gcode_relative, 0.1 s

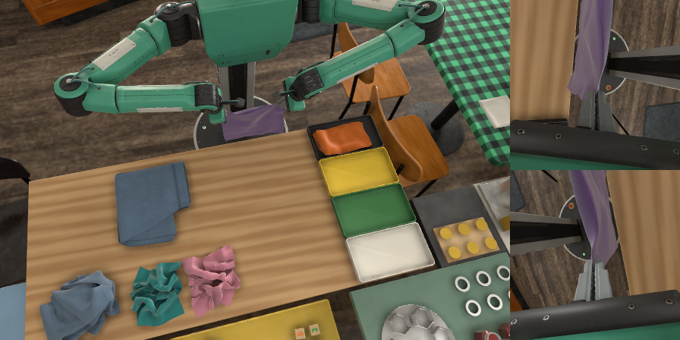R 343 -144 241, -29 27 -92, 94 -7 -32, 3. L 355 70 245, -33 -25 -91, -95 8 32, 3. Base. Camera 1034 -239 1293, -39 13 -91, 25 97 3

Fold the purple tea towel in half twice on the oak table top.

T1 G91 G1 X-6.7 Y0.9 Z-3.4 A-0.2 B0.9 C0.8 S3.3
T2 G91 G1 X-7.8 Y1.1 Z-4.5 A-0.1 B1.3 C0.6 S3.4
